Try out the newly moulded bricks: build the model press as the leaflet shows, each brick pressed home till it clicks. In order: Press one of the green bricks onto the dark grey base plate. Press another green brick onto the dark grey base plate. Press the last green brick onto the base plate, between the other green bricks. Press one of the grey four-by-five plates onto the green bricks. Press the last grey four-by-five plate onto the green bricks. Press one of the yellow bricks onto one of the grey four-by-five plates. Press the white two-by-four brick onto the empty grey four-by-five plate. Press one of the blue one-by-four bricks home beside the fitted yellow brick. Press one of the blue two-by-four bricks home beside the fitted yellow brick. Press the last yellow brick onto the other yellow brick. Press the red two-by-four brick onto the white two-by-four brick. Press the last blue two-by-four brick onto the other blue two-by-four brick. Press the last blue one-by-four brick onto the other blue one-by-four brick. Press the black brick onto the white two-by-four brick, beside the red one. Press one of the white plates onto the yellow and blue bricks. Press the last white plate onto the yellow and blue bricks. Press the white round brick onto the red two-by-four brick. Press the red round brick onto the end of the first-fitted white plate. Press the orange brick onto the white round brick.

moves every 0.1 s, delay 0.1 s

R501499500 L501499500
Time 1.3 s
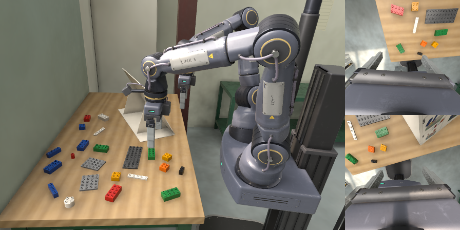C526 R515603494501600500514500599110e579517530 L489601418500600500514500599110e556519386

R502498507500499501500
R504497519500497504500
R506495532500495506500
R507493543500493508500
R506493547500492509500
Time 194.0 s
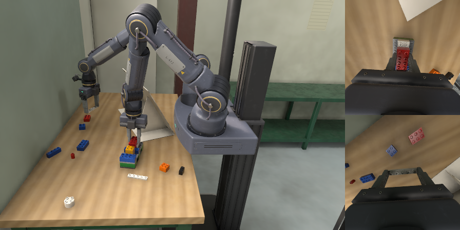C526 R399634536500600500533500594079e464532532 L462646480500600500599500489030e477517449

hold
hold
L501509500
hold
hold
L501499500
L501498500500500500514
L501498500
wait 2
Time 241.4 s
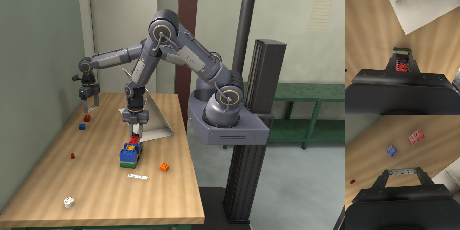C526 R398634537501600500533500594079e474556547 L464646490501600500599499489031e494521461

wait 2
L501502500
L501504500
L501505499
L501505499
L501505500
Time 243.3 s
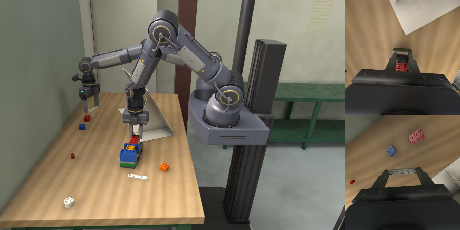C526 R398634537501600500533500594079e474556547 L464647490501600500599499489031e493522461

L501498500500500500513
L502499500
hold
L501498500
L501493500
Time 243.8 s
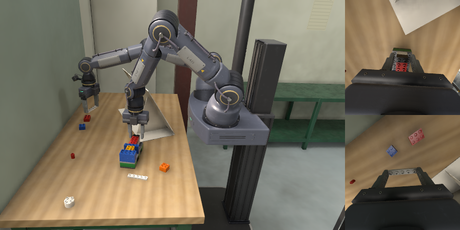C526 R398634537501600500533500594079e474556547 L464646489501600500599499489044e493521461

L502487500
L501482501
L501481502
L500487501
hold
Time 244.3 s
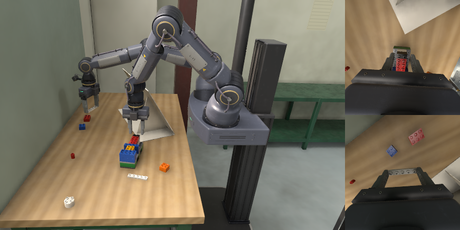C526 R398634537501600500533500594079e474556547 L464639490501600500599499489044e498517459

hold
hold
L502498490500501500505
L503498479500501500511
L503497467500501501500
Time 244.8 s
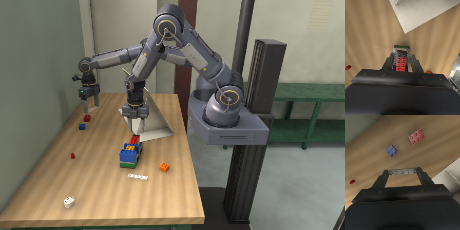C526 R398634537501600500533500594079e474556547 L464639488501600500599499489044e498517458

L504498460500502501513
L505498456500502500500
L505498456500502500509
L506499454500502500500
L508500452500502500510
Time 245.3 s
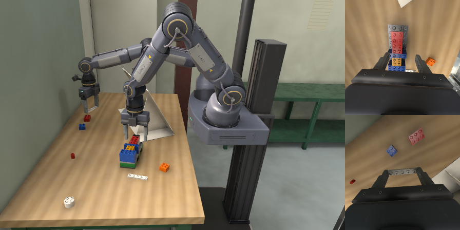C526 R398634537501600500533500594079e474556547 L466638466500600500599500485074e506515442

L509502449500502500500
L508503451500502500509
L507505458500502500500
L506508468499502500504
L504518480
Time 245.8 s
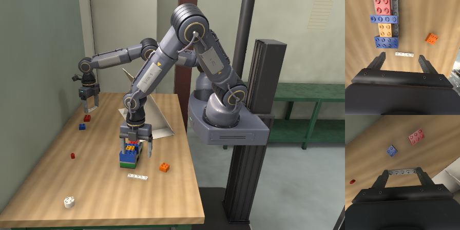C526 R398634536501600500533500594079e474556547 L470640442500600501598500482097e513517430

L502528488
L501530495
L501525499
L501514501500500501500
hold
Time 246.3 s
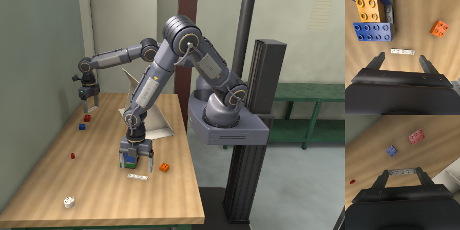C526 R398634536501600500533500594079e474556547 L471652437501600500598499481097e506524428

hold
hold
hold
hold
L501507500
L501514500
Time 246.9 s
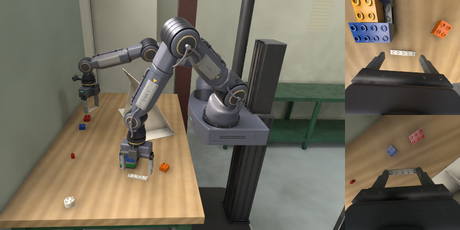C526 R398634536501600500533500594079e474556547 L471653437500600500598500481097e506525428

L502516501
L501512502
L502507502
hold
hold
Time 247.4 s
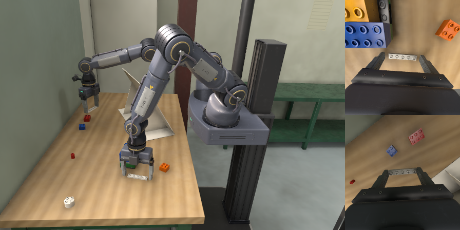C526 R398634536501600500533500594079e474556547 L471660437500600500598500481097e501529428

hold
L500501500
L500502500500500500460
L500502501500500500460
L500500501500500500460
L501499501499500500460
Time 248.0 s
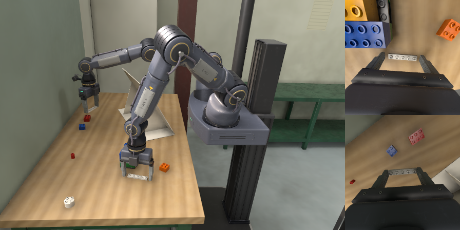C526 R398634536501600500533500594079e474556547 L471660437500600500598500481092e501530428

L501499501499500500460
L501499501500500500490
L501499500500499500490
L501499500500500500490
L501499501500500500500
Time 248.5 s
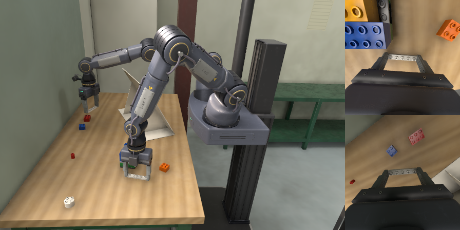C526 R398634536501600500533500594079e474556547 L471660437500600500598500481079e500530429

hold
hold
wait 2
L500489500
L499479500
L499472499
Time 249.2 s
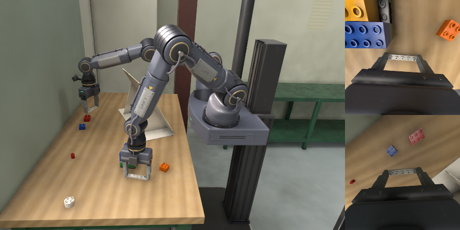C526 R398634536501600500533500594079e474556547 L471659437501600500598499481079e501529428

L500471499500499500500
L500474500500495500500
L499479502500489500500
L496483504500485500500
L495484506500484500500
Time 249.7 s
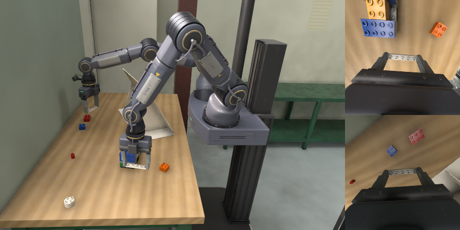C526 R398634536501600500533500594079e474556547 L470646437500600500599500489079e510520429

L494486507500484500500
L494487508500483500500
L494490508500483500500
L494493509500483500500
L495496509500484500500
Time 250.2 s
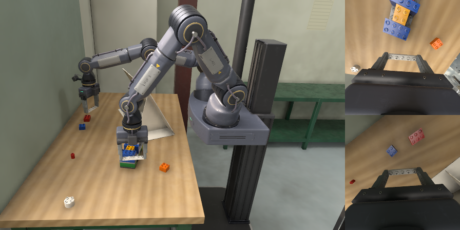C526 R398634537501600500533500594079e474556547 L467639440500600500598500519079e511516433

L495497509500483500500
L495498510500483500500
L494499511500484500500
L493499513500484501500
L493499514500484501500
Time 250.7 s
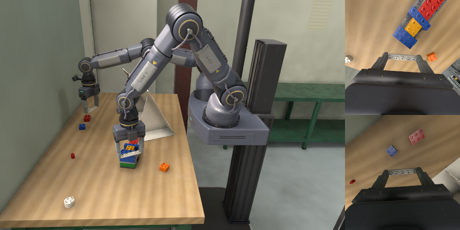C526 R398634537501600500533500594079e474556547 L463638445501600500588499547079e508516438

L494498514500483500500
L493498514500483500500
L493498514500483500500
L494498514500484500500
L494499514500483500500
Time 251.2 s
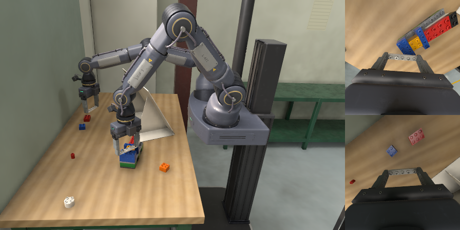C526 R398634537501600500533500594079e474556547 L459638452500600500570500571079e504515444

L494500513500483500500
L495499513500484500500
L495499513500484500500
L496499512500484500500
L496500511500483500500
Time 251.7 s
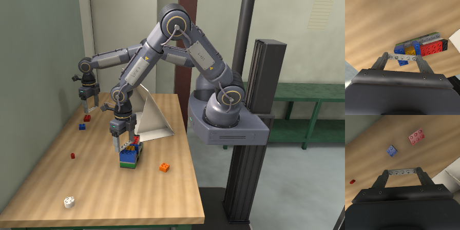C526 R398634537501600500533500594079e474556547 L455638459500600500542500591079e501516452

L497499508500484500500
L497499507500484500500
L498499505500485500500
L499500504500486500500
L501504501500492500500
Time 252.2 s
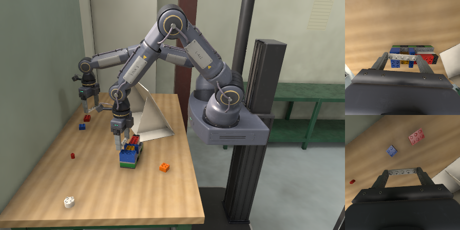C526 R398634537501600500533500594079e474556547 L453638463500600500517500598079e499516457

L502508500
L502507500500499500500
L501502500
hold
hold
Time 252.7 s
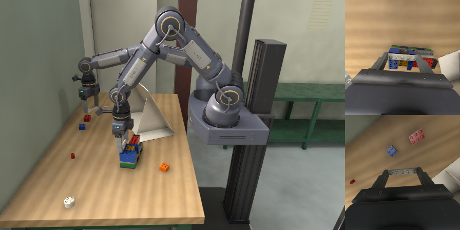C526 R398634537501600500533500594079e474556547 L453640463500600500509499600079e498517458

L501500499500502501500
L502500499500503501500
L502500499
hold
L501500500
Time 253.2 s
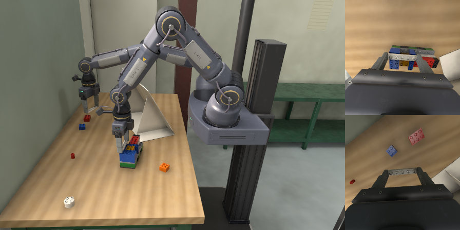C526 R398634537501600500533500594079e474556547 L453641462499600501512500599079e498517457

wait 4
L501500500
hold
hold
L501500501
L501501501
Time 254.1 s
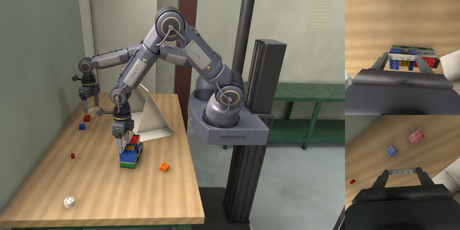C526 R398634537501600500533500594079e474556547 L453641462500600501512500599079e498517457

hold
L501500500
L501500500
hold
L501500501
L501500501
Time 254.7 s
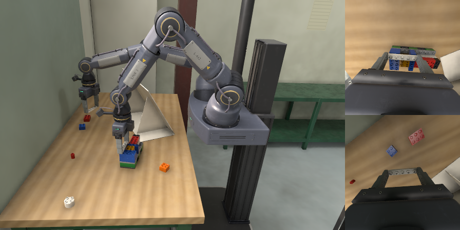C526 R398634537501600500533500594079e474556547 L453642462500600501512500599079e497518457

hold
L501500500
L501501500
hold
L502501500
hold
L502500500
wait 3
L501502500
L501504500
L501506500
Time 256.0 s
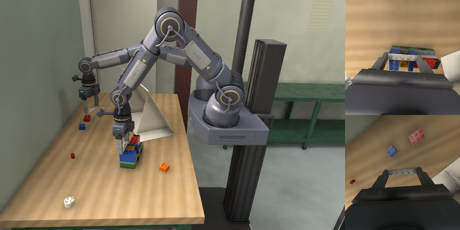C526 R398634537501600500533500594079e474556547 L453642462499600500512500599079e497518457

L501506500
L501505500
L501506500
L501507500
hold
L501508500
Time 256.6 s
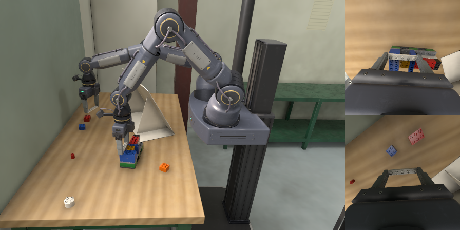C526 R399634537501600500533500594079e474556547 L453643462500600500512500599079e496519457

hold
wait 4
L501499500
L501498501500500500514
L501498501500500500512
hold
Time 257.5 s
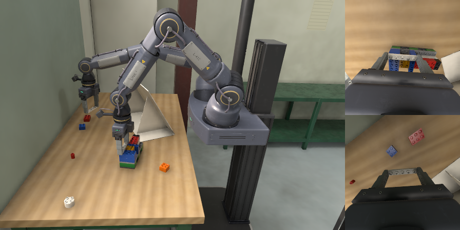C526 R398635537501600500533500594079e474557547 L453643462500600500512500599079e497519457

hold
L501498501
L501494500
L501489500
L501484500
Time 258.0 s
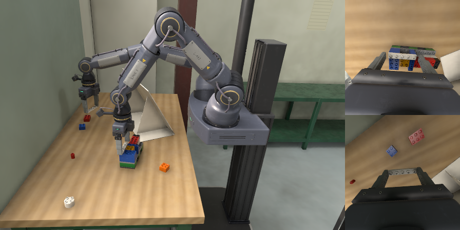C526 R398634537501600500533500594079e474556547 L453641462500600500512500599091e498517457

L501483501
L501489501
hold
hold
L495499492500499500500
